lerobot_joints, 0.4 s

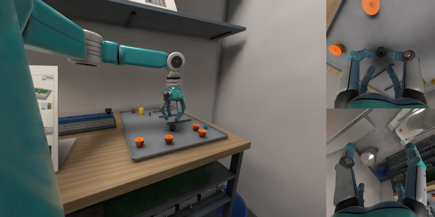R joints 85 53 -69 104 -83 92 158, 447 -180 1043, 0 0 -100, 0 100 0, 126, tips 0 -73 123, 72 0 123, 0 72 123, -72 0 123. L joints 62 73 -63 90 89 -83 12, 487 423 949, 1 0 -100, -96 29 -1, 44, tips 0 30 122, 27 0 122, 0 -28 122, -28 0 122. Torso joints 475. Base. Head 50 15. Camera 136 72 1117, 62 74 -26, 77 -64 0
{"right_j1.pos": 85.4, "right_j2.pos": 53.5, "right_j3.pos": -69.2, "right_j4.pos": 103.6, "right_j5.pos": -83.4, "right_j6.pos": 92.2, "right_j7.pos": 157.9, "right_grip.pos": 100, "right_thumb_x.pos": 0.0, "right_thumb_y.pos": -72.6, "right_thumb_z.pos": 123.2, "right_index_x.pos": 72.4, "right_index_y.pos": 0.0, "right_index_z.pos": 123.3, "right_middle_x.pos": 0.0, "right_middle_y.pos": 72.4, "right_middle_z.pos": 123.3, "right_ring_x.pos": -72.4, "right_ring_y.pos": 0.0, "right_ring_z.pos": 123.3, "left_j1.pos": 62.0, "left_j2.pos": 73.3, "left_j3.pos": -63.0, "left_j4.pos": 89.6, "left_j5.pos": 89.0, "left_j6.pos": -83.2, "left_j7.pos": 12.5, "left_grip.pos": 35, "left_thumb_x.pos": 0.0, "left_thumb_y.pos": 29.6, "left_thumb_z.pos": 122.3, "left_index_x.pos": 27.5, "left_index_y.pos": 0.0, "left_index_z.pos": 122.1, "left_middle_x.pos": 0.0, "left_middle_y.pos": -27.6, "left_middle_z.pos": 122.1, "left_ring_x.pos": -27.9, "left_ring_y.pos": 0.0, "left_ring_z.pos": 122.2, "t1.pos": 474.8, "forward.pos": 0.0, "left.pos": 0.0, "turn_left.pos": 0.0, "pan.pos": 49.9, "tilt.pos": 15.0}

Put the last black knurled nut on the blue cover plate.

{"right_j1.pos": 85.4, "right_j2.pos": 53.5, "right_j3.pos": -69.1, "right_j4.pos": 103.6, "right_j5.pos": -83.4, "right_j6.pos": 92.3, "right_j7.pos": 157.9, "right_grip.pos": 100, "right_thumb_x.pos": 0.0, "right_thumb_y.pos": -72.5, "right_thumb_z.pos": 123.2, "right_index_x.pos": 72.3, "right_index_y.pos": 0.0, "right_index_z.pos": 123.3, "right_middle_x.pos": 0.0, "right_middle_y.pos": 72.3, "right_middle_z.pos": 123.3, "right_ring_x.pos": -72.3, "right_ring_y.pos": 0.0, "right_ring_z.pos": 123.3, "left_j1.pos": 62.1, "left_j2.pos": 73.3, "left_j3.pos": -63.0, "left_j4.pos": 89.3, "left_j5.pos": 89.2, "left_j6.pos": -83.4, "left_j7.pos": 12.1, "left_grip.pos": 38, "left_thumb_x.pos": 0.0, "left_thumb_y.pos": 30.3, "left_thumb_z.pos": 123.0, "left_index_x.pos": 30.6, "left_index_y.pos": 0.0, "left_index_z.pos": 123.5, "left_middle_x.pos": 0.0, "left_middle_y.pos": -30.9, "left_middle_z.pos": 123.4, "left_ring_x.pos": -30.7, "left_ring_y.pos": 0.0, "left_ring_z.pos": 123.3, "t1.pos": 474.6, "forward.pos": 0.0, "left.pos": 0.0, "turn_left.pos": 0.0, "pan.pos": 49.9, "tilt.pos": 15.0}
